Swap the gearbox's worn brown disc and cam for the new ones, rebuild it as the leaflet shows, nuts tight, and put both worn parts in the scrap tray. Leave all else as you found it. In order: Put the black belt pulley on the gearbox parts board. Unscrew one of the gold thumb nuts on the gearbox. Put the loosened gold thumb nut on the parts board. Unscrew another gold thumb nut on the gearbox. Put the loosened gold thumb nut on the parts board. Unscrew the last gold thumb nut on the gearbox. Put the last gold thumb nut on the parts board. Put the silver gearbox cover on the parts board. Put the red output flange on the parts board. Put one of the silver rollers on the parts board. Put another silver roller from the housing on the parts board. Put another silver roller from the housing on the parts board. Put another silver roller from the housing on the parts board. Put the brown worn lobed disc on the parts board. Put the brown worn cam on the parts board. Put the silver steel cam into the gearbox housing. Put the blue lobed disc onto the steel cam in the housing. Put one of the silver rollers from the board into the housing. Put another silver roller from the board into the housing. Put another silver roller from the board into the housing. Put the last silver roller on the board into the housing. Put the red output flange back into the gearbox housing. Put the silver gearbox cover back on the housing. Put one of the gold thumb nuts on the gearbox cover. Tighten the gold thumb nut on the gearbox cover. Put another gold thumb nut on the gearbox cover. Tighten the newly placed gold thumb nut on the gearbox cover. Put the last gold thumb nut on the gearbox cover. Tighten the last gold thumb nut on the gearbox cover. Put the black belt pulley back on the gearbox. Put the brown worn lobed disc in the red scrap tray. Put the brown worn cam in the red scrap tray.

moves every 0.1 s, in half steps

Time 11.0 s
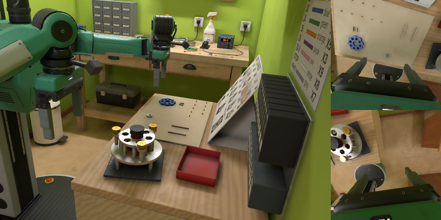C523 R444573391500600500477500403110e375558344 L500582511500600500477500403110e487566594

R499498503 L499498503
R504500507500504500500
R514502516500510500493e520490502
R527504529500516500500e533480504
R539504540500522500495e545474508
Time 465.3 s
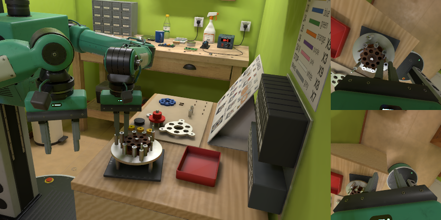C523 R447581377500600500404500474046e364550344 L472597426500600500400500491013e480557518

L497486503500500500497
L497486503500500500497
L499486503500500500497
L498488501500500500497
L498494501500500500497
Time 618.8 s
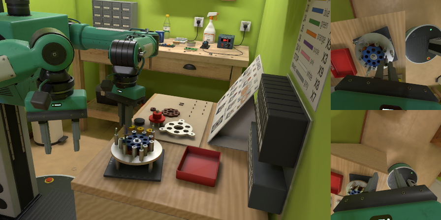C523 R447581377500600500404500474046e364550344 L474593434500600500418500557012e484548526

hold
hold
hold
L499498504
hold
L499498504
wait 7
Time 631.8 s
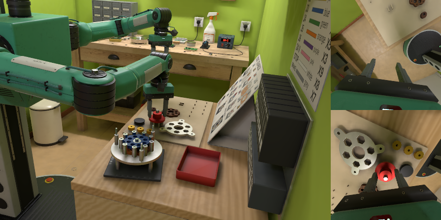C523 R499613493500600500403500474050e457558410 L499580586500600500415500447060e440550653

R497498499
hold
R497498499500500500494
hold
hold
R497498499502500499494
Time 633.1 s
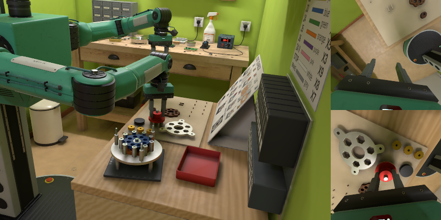C523 R498613493500600500403500474035e457558410 L499580586500600500415500447060e440550653

hold
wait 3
R497480499
R497460499
R496436495 L497498499
R494422489
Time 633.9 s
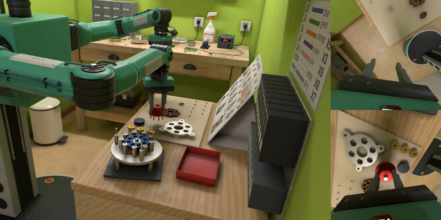C523 R498604493500600500403500474035e457555410 L499580586500600500415500447060e440550653

R494418475
R490422463
R488424458
R487426456
R483438444
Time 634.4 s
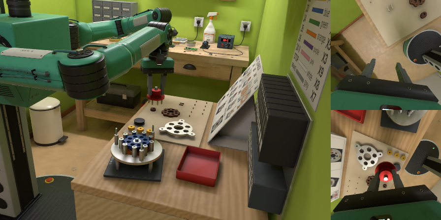C523 R496584483500600500403500474035e454545402 L499580586500600500415500447060e440551653

R482454432
R481474424
R480488420
R481494418
R481494418
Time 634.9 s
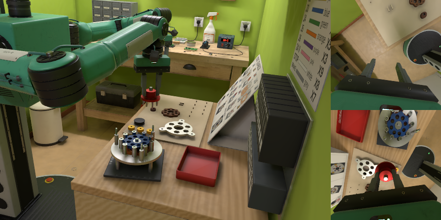C523 R491579463500600500403500474035e444543387 L499580586500600500415500447060e440551653

R480494416
R480496416
R480496416
R480496416
R478496417
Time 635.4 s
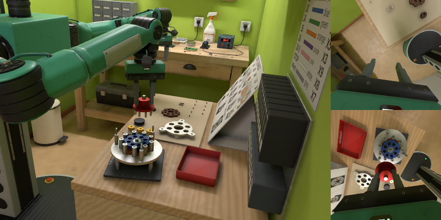C523 R487579441500600500403500474035e431544371 L499580586500600500415500447060e440551653

R479498418
R483516430
R487536448
R492550471
R496552489
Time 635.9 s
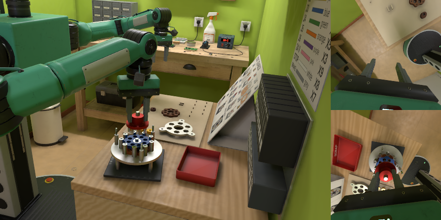C523 R484587427499600500403500474035e420549362 L499580585500600500415500447060e440551653

R497544499499500498500
R498528501
R498512501
hold
hold
R497498499
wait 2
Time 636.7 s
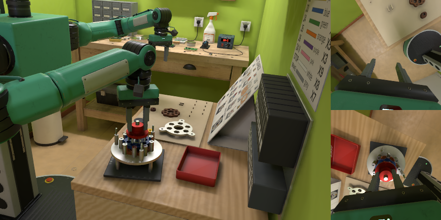C523 R484593427500600500403500474035e419552361 L499580586500600500415500447060e440551653

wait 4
R498498501
R498500501
R498502501
R496502501
R496502501
R496502501
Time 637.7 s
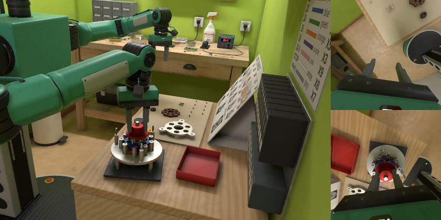C523 R484594428500600500403500474035e419553361 L499580586500600500415500447060e440551653

R498502501
R497502499500498500500
R497502499
R497502499
R497502499
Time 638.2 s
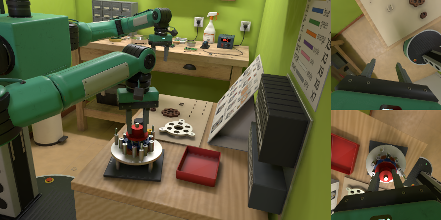C523 R484595428500600500404500473035e419554361 L499580586500600500415500447060e440551653

hold
R497502499
hold
R497502499
R498502501
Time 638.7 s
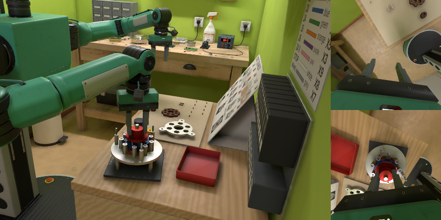C523 R483596427500600500404500473035e419554361 L499580586500600500415500447060e440551653

R498502501
R498502501
R497502499
R497502499
R497502499
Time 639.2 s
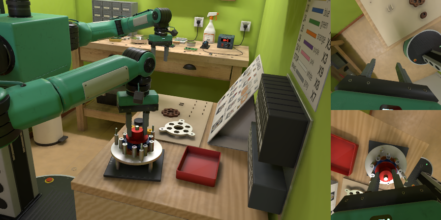C523 R484597428500600500404500473035e419555361 L499580586500600500415500447060e440551653

R498502501
R498502501
hold
R497502499
R497502499
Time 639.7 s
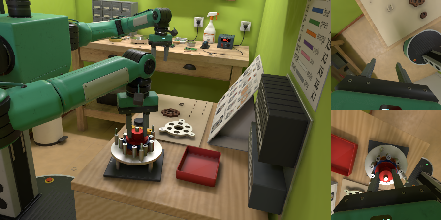C523 R484598428500600500404500473035e419555361 L499580586500600500415500447060e440551653

R497502499
R497502499
R497502499
R497502499
hold
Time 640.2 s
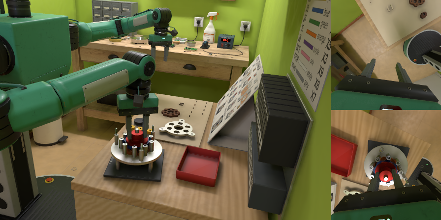C523 R484599428500600500404500473035e419556361 L499580586500600500415500447060e440551653

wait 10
R497500499
R497500499500502500500
hold
R499502498
hold
R497498499
hold
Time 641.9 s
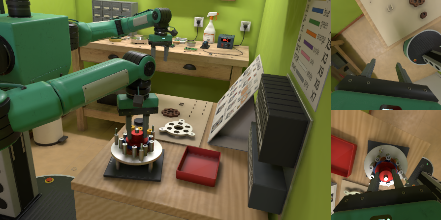C523 R483599427500600500403500474035e419556361 L499580586500600500415500447060e440551653

hold
hold
hold
hold
R499498498500500500514
R499498498500500500513
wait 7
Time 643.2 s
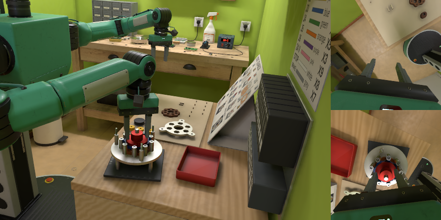C523 R484599427500600500403500474048e419556361 L499580586500600500415500447060e440551653

R498482501
R498464501500500500504
R498442501
R499430503500498500507
R510438518500494500500
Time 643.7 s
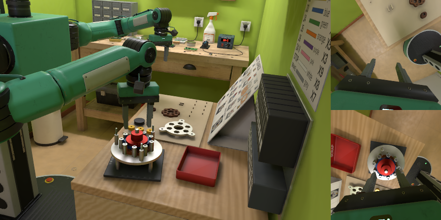C523 R484589428500600500404500473057e420551362 L499580586500600500415500447060e440551653

R522458535500488500509
R534484552500482500500
R541502560499478498510
R542512564499478498500
R542512564500478500509
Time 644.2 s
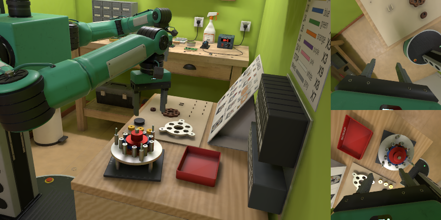C523 R492585439500600500408500460076e433549373 L499580586500600500415500447060e440551653

R542510564500478500500
R543510566500478500509
R545510565499478498500
R544512563501478497510
R544512561501478497500
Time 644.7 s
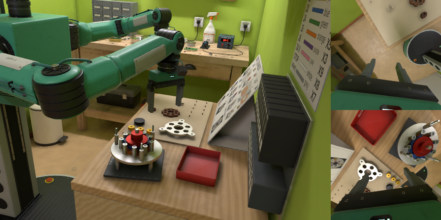C523 R506588459500600500419500441104e446550389 L499580586500600500415500447060e440551653

R542512562500478500506
R542516562500480500500
R539522561499484498500
R533536554
R525550549501496497500
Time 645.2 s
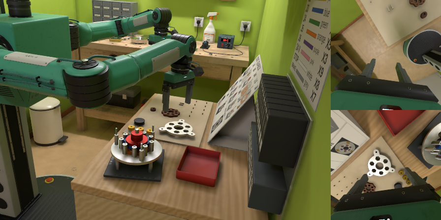C523 R516593473500600499429499429110e455551406 L499580586500600500415500447060e440551653

R516564537
R510568522
R503566509
R501556502
R497542499
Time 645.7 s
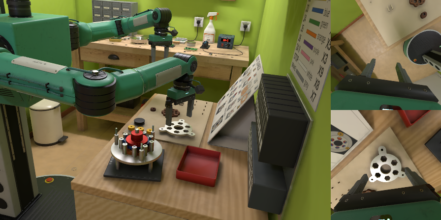C523 R520611481500600500430500429110e457560411 L499580586500600500415500447060e440551653

R497528499
R497514499
hold
hold
hold
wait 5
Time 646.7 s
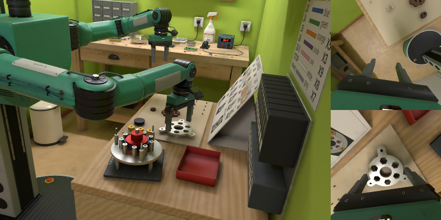C523 R520615481501600500430500429110e457562411 L499580586500600500415500447060e440551653

R497500499
R497502499
R499504498500502500500
R499504498
R498506501
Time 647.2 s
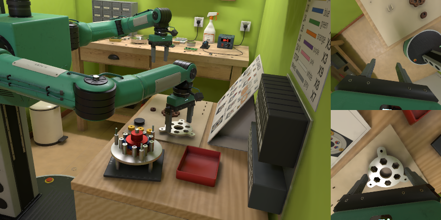C523 R520617481500600500429500429110e457562411 L499580586500600500415500447060e440551653

R498506501
R497504499
R497504499
R497504499
R497506499
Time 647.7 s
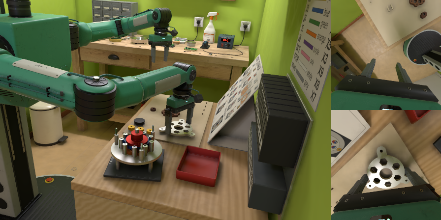C523 R520618481500600500429500429110e457563412 L499580586500600500415500447060e440551653

R497506499
R497506499
hold
R497500499
hold
hold
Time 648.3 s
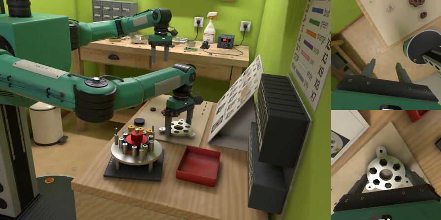C523 R520620481500600500429500429110e457564412 L499580586500600500415500447060e440551653

R499498498500500500494
hold
R497498499500500500494
hold
R497498499500500500494
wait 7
R497482499
R497462499
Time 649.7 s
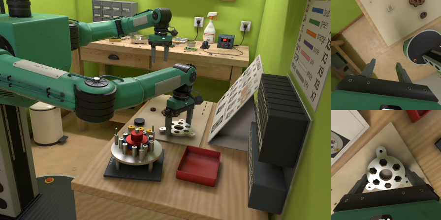C523 R520619481500600499429500429107e457563412 L499580586500600500415500447060e440551653

R496438495
R490424491500502500500
R485420482500506500500
R478424473501508502500
R477426468503508501500
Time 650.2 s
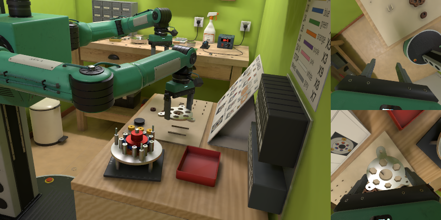C523 R517601477500600500427500432107e456554408 L499580586500600500415500447060e440551653

R474426467500510500500
R473430463500510500500
R469436458500512500500
R463456445500514500500
R458476436500518500500
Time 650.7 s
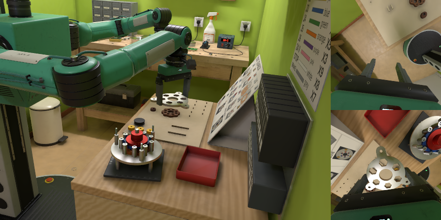C523 R510585467501600500420500440107e451547396 L499580586500600500415500447060e440551653

R454490431501518502500
R453494429501518502500
R452494432501518502500e456492437
R452494432500518500500e450474439 Le504500499
R452492432500518500500
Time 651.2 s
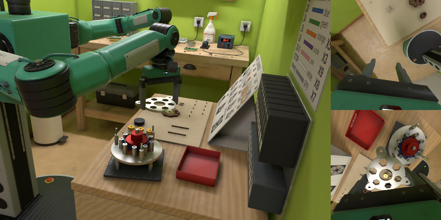C523 R498583449500600500411500454107e439545379 L499580586500600500415500447060e440549653

R452494432500518500500
R454490433500520500500
R454498431499520503500
R456506437501516502500e447502455
R463516445500514500500 Le504502499
